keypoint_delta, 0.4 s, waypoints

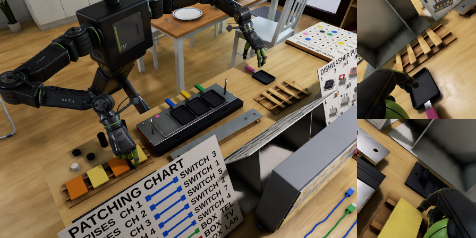R -209 741 544, 0 100 0, 55 0 -84, 50, tips 16 2 125, 14 89 126, 6 45 63, -10 43 56, -22 42 51. L 339 701 1086, 4 100 -6, -59 7 81, 88, tips 15 4 124, 24 -98 125, 6 -99 126, -10 -40 66, -21 -39 59. Base. Camera 767, -3 71 70, 100 5 0

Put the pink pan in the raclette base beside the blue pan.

R500500500508500487492500513t499516500i502484500m500499500r500500500l501499501 L500550499500499500500500500t500500500i500500500m500499500r500499499l500500500 B500500500
